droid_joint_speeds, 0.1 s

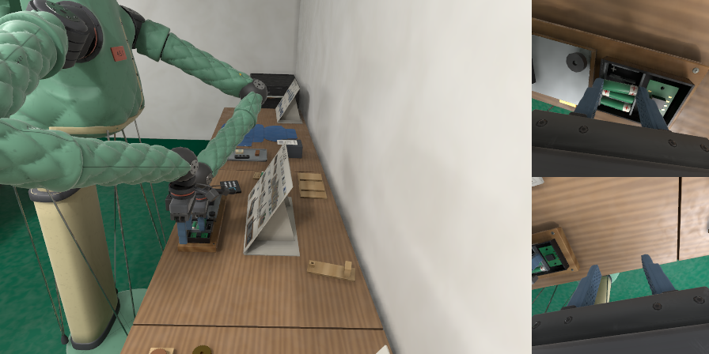R joints 56 79 -99 138 -128 69 -113, 398 -361 182, 0 0 -100, 0 -100 0, 60. L joints 66 8 -118 110 -121 82 -67, 402 -111 58, 0 20 -98, 0 -98 -20, 49. Torso joints 932. Base. Camera 603 -1183 745, 1 91 -42, 100 0 3

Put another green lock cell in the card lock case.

[0.00, 0.00, 0.00, 0.00, 0.00, 0.00, 0.00, 0.46, -0.02, 0.09, 0.02, 0.06, -0.12, -0.17, -0.01, 0.64, 0.000, 0.000, 0.000, 0.00]
